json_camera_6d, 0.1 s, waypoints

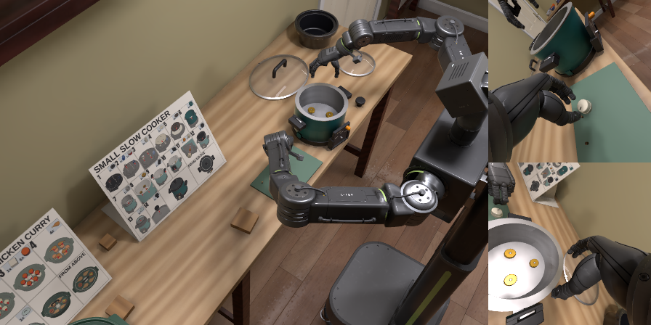R 286 -313 1734, 1 60 80, -100 -6 6, 70, tips 13 -2 104, 20 81 105, 6 81 106, -9 34 55, -19 34 49. L 141 -26 1679, -3 59 81, -34 76 -56, 22, tips 12 -22 105, 20 -57 105, 5 -57 105, -8 -34 56, -18 -33 50. Base. Camera 1399, 0 -60 -80
{"right": {"position": [0.286, -0.313, 1.734], "rotation": [-0.083, 0.795, -0.601, -0.996, -0.060, 0.059], "gripper": 0.070, "thumb": [0.013, -0.002, 0.104], "index": [0.020, 0.081, 0.105], "middle": [0.006, 0.081, 0.106], "ring": [-0.009, 0.034, 0.055], "little": [-0.019, 0.034, 0.049]}, "left": {"position": [0.141, -0.026, 1.679], "rotation": [0.939, 0.292, -0.179, -0.342, 0.756, -0.557], "gripper": 0.022, "thumb": [0.012, -0.022, 0.105], "index": [0.020, -0.057, 0.105], "middle": [0.005, -0.057, 0.105], "ring": [-0.008, -0.034, 0.056], "little": [-0.018, -0.033, 0.050]}, "base": [0.000, 0.000, 0.000]}

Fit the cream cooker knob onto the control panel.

{"right": {"position": [0.285, -0.314, 1.737], "rotation": [-0.087, 0.796, -0.599, -0.996, -0.065, 0.058], "gripper": 0.071, "thumb": [0.012, -0.003, 0.104], "index": [0.020, 0.081, 0.105], "middle": [0.005, 0.081, 0.106], "ring": [-0.009, 0.034, 0.056], "little": [-0.018, 0.034, 0.049]}, "left": {"position": [0.135, -0.014, 1.688], "rotation": [0.941, 0.270, -0.206, -0.339, 0.748, -0.570], "gripper": 0.022, "thumb": [0.013, -0.021, 0.104], "index": [0.020, -0.057, 0.105], "middle": [0.005, -0.057, 0.105], "ring": [-0.008, -0.034, 0.056], "little": [-0.018, -0.033, 0.050]}, "base": [0.000, 0.000, 0.001]}
